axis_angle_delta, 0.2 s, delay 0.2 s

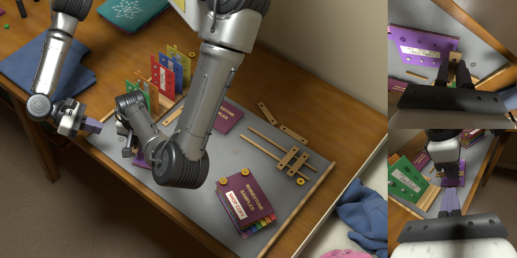R 323 -7 949, -72 59 -37, 64 77 0, 0. L 236 68 905, -1 0 -100, 65 -76 -1, 19. Base. Camera 547 898 2185, -30 -50 -81, -86 52 0

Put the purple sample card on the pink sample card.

right position: 0.0 0.0 0.0
left position: -0.1 0.0 -0.7; rotation: 0.44 -0.85 0.28 0.3; gripper: 0.0
